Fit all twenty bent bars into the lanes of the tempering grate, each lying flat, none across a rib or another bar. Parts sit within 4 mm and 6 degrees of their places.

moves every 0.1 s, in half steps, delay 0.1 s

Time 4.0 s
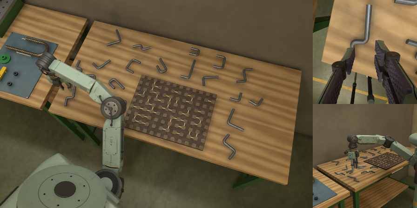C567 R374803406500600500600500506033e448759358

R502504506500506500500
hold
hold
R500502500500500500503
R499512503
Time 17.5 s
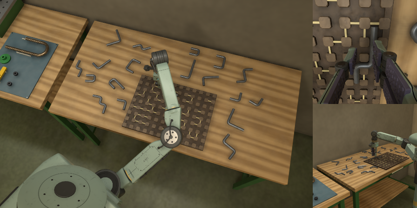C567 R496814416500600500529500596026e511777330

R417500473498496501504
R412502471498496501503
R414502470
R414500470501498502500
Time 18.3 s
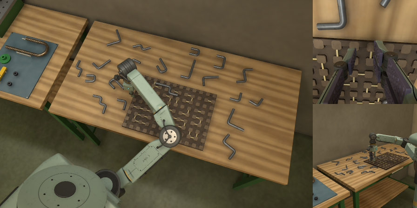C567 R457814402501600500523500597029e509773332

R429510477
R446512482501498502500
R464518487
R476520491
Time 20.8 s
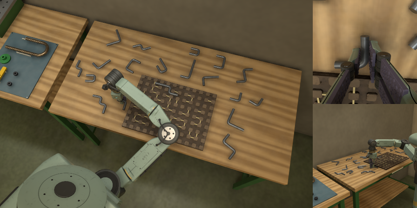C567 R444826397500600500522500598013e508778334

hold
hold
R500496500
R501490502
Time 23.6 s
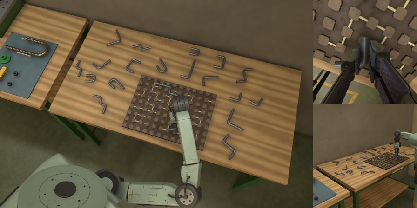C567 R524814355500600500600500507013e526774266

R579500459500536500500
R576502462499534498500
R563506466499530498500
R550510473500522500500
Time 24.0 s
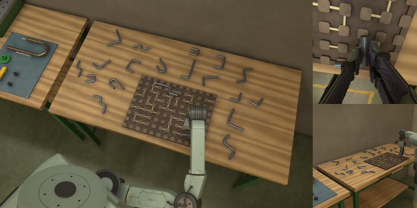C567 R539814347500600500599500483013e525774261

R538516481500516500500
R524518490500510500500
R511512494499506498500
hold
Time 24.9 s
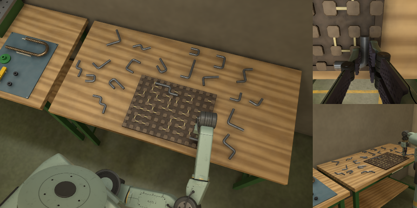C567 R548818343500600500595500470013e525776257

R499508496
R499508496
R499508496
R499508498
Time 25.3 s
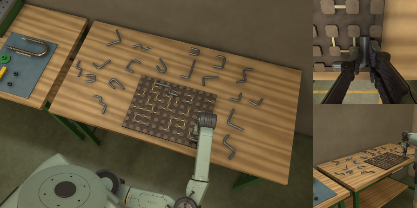C567 R548820342500600500595500470013e525777256

R498508501
R498508501
R498510501
R500510500
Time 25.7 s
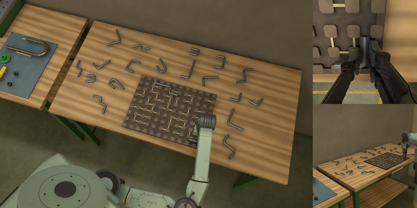C567 R548822342500600500595500470013e525778256

R500506500
R500502500
hold
hold
hold
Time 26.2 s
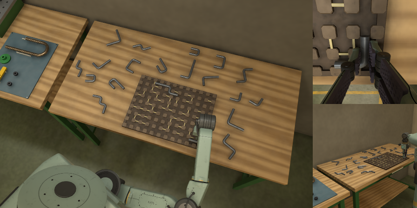C567 R548823342500600500595500470013e525779256

R500500500500498500514
R500500500500498500508
hold
hold
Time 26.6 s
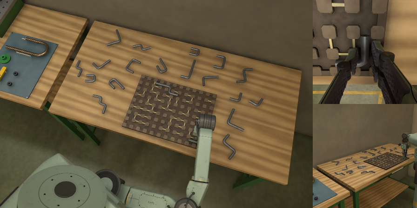C567 R548823342500600500596500470020e525779256

hold
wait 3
R500496500
R500488500
R498476501
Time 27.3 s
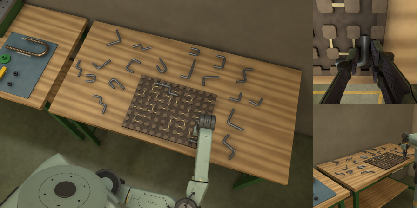C567 R548822342500600500596500470021e525778256

R500468500500500500504
R504468499500498500500
R509474497500492500503
R516482497500486500500
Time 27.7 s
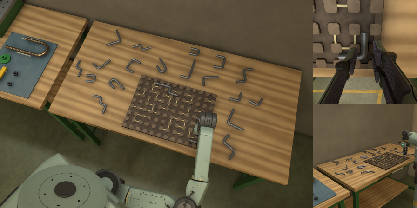C567 R548816342500600500596500472025e525776257

R521486495500482500500
R527490493500474500500
R533494491500470500500e501498504
R537498490500468500505
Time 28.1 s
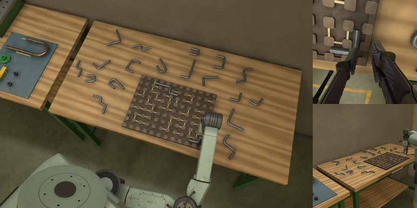C567 R553814340500600500599500488024e525776257

R540500488500464500504
R543502490500464500500
R541500490499464498500
R541498490499464498500e499490509
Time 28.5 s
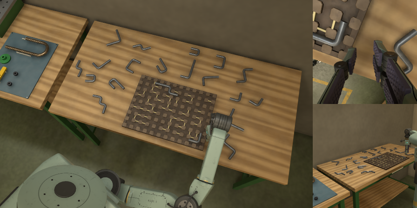C567 R562813338500600501599500514028e526777259

R540498488500464500500e496478508
R540498487500464500500
R540500487499464498505
R540502488499464498500
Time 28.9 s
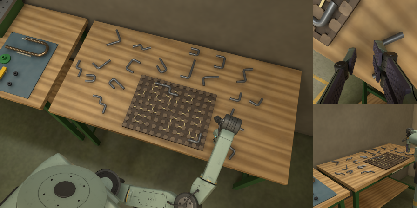C567 R572813335500600500590500543029e526775261

R539500491500464500500
R537502492500464500497
R535504490499468498500
R531510492499472498500
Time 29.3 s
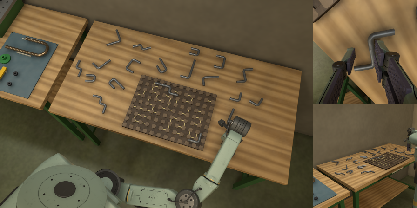C567 R580814333499600500576500565030e527776265

R527514493499478498500
R520520496500484500500
R511522496500490500500
R504516499
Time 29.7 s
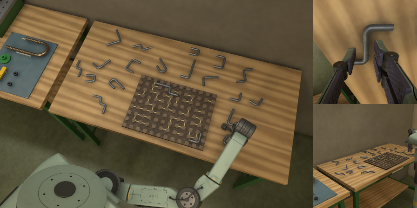C567 R584817332499600500567501574030e527778266

hold
hold
hold
R502506499
R502516499
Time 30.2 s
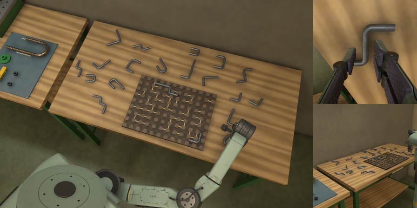C567 R585818332500600500566500575030e528779266

R501524502
R501526502
R502524499
R502520499
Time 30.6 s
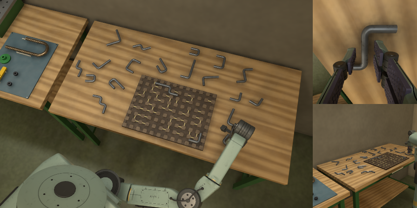C567 R585823332500600500566500575030e528781265

R500512500
R500506500
hold
hold
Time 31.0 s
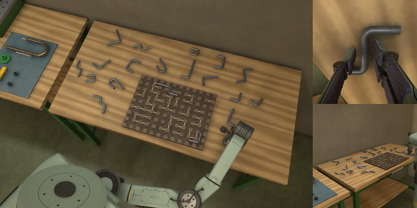C567 R585826332500600500566500575030e528783264

R500500500500500500470
hold
hold
hold
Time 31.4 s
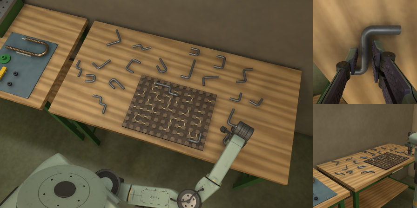C567 R585826332500600500566500575019e528783264

hold
hold
hold
hold
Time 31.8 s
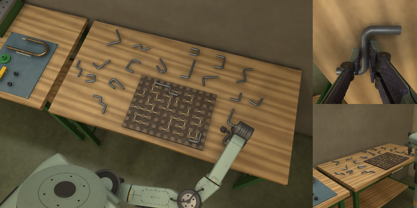C567 R585826332500600500566500575013e528783264

hold
hold
R500494500
R500488500
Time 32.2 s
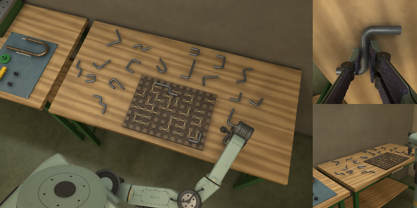C567 R585826332500600500566500575013e528783264

R498474501
R498464501
R492458503500502500500
R483462506500508500500
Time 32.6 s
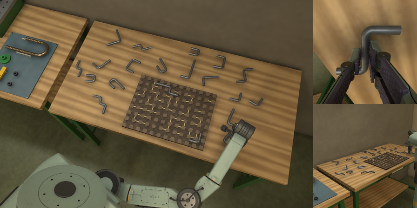C567 R585820332500600500566500575013e528780265

R470468510500514500500
R458476514500518500500
R445484519500524500500
R436490522500530500500
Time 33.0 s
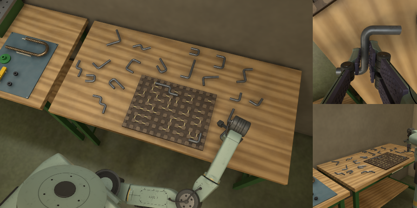C567 R577814335500600500575500566013e527777264

R428494524501534502500
R421498529501536502500
R419500529501536502500
R419500527501536502500
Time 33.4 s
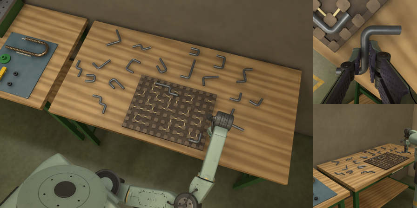C567 R561813341501600500589499545013e525774261

R419500527501536502500
R420498527501536502500
R419500529501538502500
R421500529500536500500
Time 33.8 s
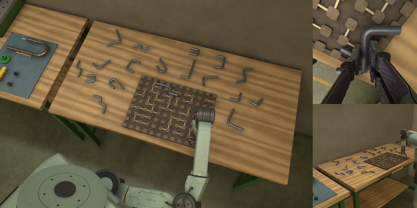C567 R542814347500600500599500516013e524770260

R421498529500536500500
R422496526501536502500
R426498525501534502500e496486518
R431502526501532502500e506506523
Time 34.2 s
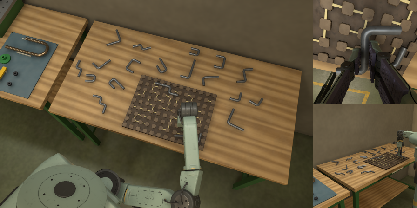C567 R526813352500600500600500492013e523766262

R444506521501528502500
R455512517500522500500
R468516511500516500500
R479518507500510500500e504508507
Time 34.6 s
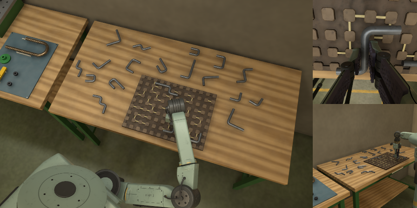C567 R514816357500600500596499472013e523765267

R489512504
hold
hold
hold
R502500499
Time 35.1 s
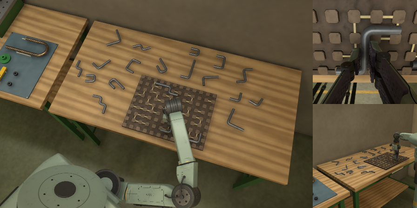C567 R513818357500600500595500470013e524766268

R499504498
R499508498
R499510498
R499510498
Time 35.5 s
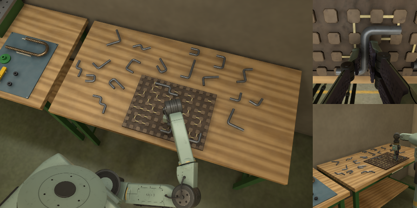C567 R513819357500600500595500470013e524767268

R499508498
R501508497
R501508497
R499508498
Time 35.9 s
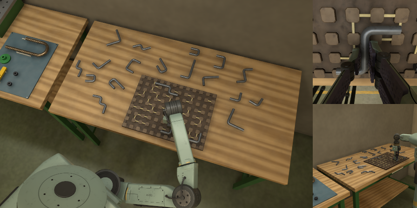C567 R513821356500600500595500470013e524768267

R500508500
R500508500
R500506500
hold
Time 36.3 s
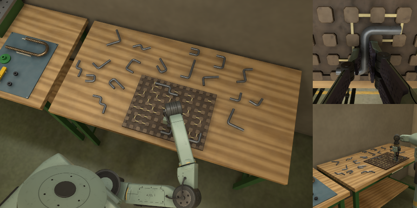C567 R513823356500600500595500470013e524768267

R499500498
hold
hold
hold
R500500500500502500514
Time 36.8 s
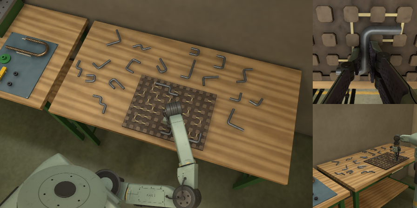C567 R513824356500600500595500470013e524769267

R500500500500502500508
hold
hold
hold
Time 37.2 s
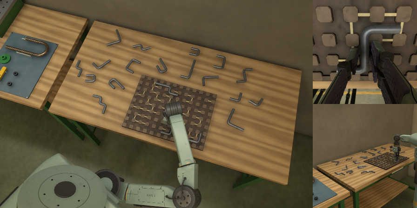C567 R513824356500600500595500469021e524769267

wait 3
R498496501
R498488501
R500478500
R500470500500500500504
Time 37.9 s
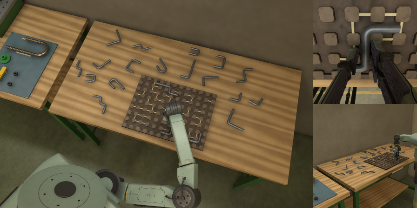C567 R513822356500600500595500469021e524768267

R491468503
R479472507
R463480510500498500500e507510521
R448486515e511518532
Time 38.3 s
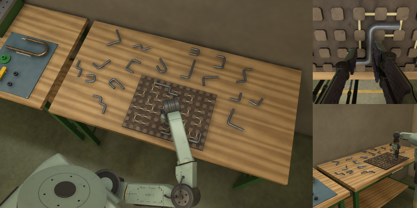C567 R509815357500600500595500469025e523765268

R432492523500498500500
R417496528
R406500529500498500504e494486559
R401502531e502510573
